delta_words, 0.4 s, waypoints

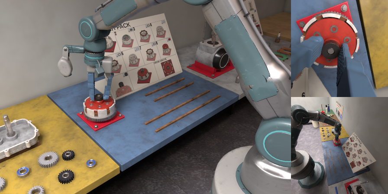R -177 492 804, -9 100 -1, -99 -9 -9, 30. Base. Camera 584, 1 52 85, 100 -1 0

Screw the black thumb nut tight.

R up 1 away 6 cw 18 tipleft 1 close 30 B500500500
